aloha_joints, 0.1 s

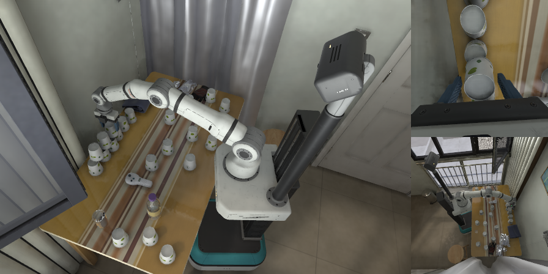R joints 25 71 52 0 57 -97, 714 -300 136, 0 1 -100, -95 30 1, 72. Torso joints 614. Base. Camera 321 649 1297, -8 -61 -79, -100 1 9
[0.432, 1.239, 0.908, 0.009, 1.002, -1.700, 0.65, 0.614, 0.000, 0.000, 0.000]

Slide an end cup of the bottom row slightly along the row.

[0.432, 1.228, 0.913, 0.009, 1.008, -1.700, 0.65, 0.614, 0.000, 0.000, 0.000]
